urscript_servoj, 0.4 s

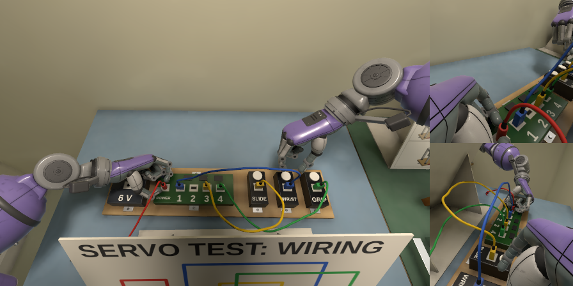R joints 107 65 -111 108 130 -60 -58, 322 -182 925, -41 4 -91, 3 100 3, 14, tips 16 27 124, 15 68 125, 6 44 74, -10 40 66. L joints 10 57 -20 119 92 -44 -4, 297 125 858, -36 -59 -72, -85 52 1, 9, tips 19 -29 107, 19 -61 107, 6 -45 63, -10 -43 56. Torso joints 467. Base. Head 0 59. Camera 137 0 1340, 52 0 -86, 0 -100 0
servoj([1.8636, 1.1275, -1.9360, 1.8840, 2.2615, -1.0475, -1.0172]) # right
rq_move(219) # right
set_thumb([0.016, 0.027, 0.124]) # right
set_index([0.015, 0.068, 0.125]) # right
set_middle([0.006, 0.044, 0.074]) # right
set_ring([-0.010, 0.040, 0.066]) # right
servoj([0.1735, 0.9981, -0.3574, 2.0774, 1.6063, -0.7655, -0.0738]) # left
rq_move(231) # left
set_thumb([0.019, -0.029, 0.107]) # left
set_index([0.019, -0.061, 0.107]) # left
set_middle([0.006, -0.045, 0.063]) # left
set_ring([-0.010, -0.043, 0.056]) # left
set_torso([0.467])
set_base([0.000, 0.000, 0.0000])
set_head([0.0007, 1.0280])

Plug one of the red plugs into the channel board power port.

servoj([0.1787, 1.0096, -0.3458, 2.0764, 1.6267, -0.7767, -0.0723]) # left
rq_move(228) # left
set_index([0.019, -0.065, 0.108]) # left
